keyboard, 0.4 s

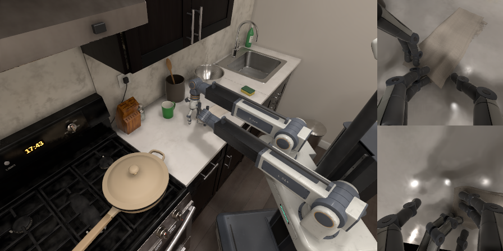R 57 925 1019, 0 97 -22, 64 17 75, 73, tips 0 -46 146, 12 43 146, -12 44 147. L 139 930 1000, 14 76 63, 97 1 -23, 39, tips 0 29 145, 12 -27 147, -12 -27 147. Camera 952, 2 69 72, 100 -2 0

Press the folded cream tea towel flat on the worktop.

R> a2 r21 w5 L> w1 middle 0 0 -1
